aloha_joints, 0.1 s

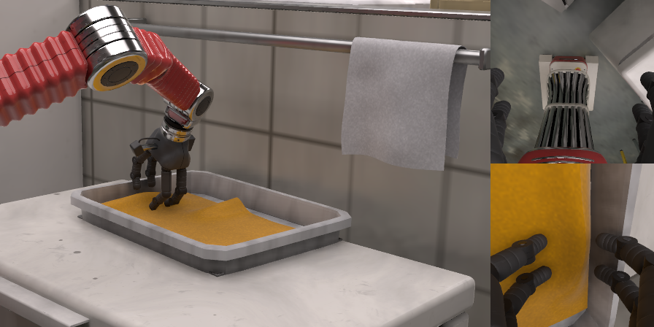R joints -13 119 -8 77 -25 55 109, 527 -597 35, 36 30 -88, 68 57 47, 46, tips 19 -31 147, 18 31 146, -18 31 146, -18 -30 146. L joints 116 11 -77 89 -73 106 -8, 471 -21 184, 0 0 -100, 0 -100 0, 126, tips 18 74 147, 18 -74 147, -18 -74 147, -18 74 147. Torso joints 296. Camera -1071 -711 455, 97 -4 -22, -4 -100 2
[2.028, 0.196, -1.339, 1.550, -1.276, 1.855, -0.140, 1.00, 0.018, 0.074, 0.147, 0.018, -0.074, 0.147, -0.018, -0.074, 0.147, -0.018, 0.074, 0.147, -0.232, 2.070, -0.147, 1.338, -0.436, 0.959, 1.899, 0.37, 0.019, -0.031, 0.147, 0.018, 0.031, 0.146, -0.018, 0.031, 0.146, -0.018, -0.030, 0.146, 0.296]

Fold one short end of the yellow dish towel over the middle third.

[2.028, 0.196, -1.339, 1.549, -1.276, 1.856, -0.141, 1.00, 0.018, 0.074, 0.147, 0.018, -0.074, 0.147, -0.018, -0.074, 0.147, -0.018, 0.074, 0.147, -0.246, 2.063, -0.136, 1.341, -0.434, 0.943, 1.897, 0.29, 0.019, -0.026, 0.146, 0.018, 0.026, 0.146, -0.018, 0.026, 0.146, -0.018, -0.026, 0.146, 0.296]
